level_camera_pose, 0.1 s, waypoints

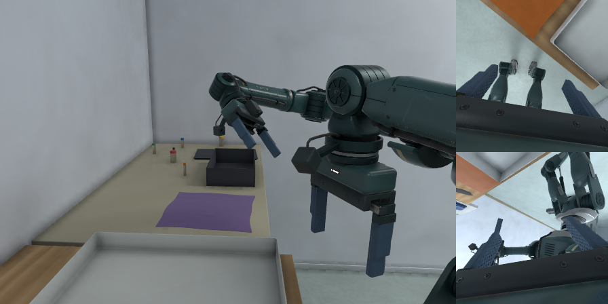R 81 186 763, 45 61 -65, 57 36 74, 110. L 161 240 426, 0 100 0, -34 0 94, 110. Base. Camera 1284, 0 25 97, 100 0 0
R520547441545561435557536574110 L540560357500600500466500594110 B500500500

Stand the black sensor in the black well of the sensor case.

R514548450532581452540535585110
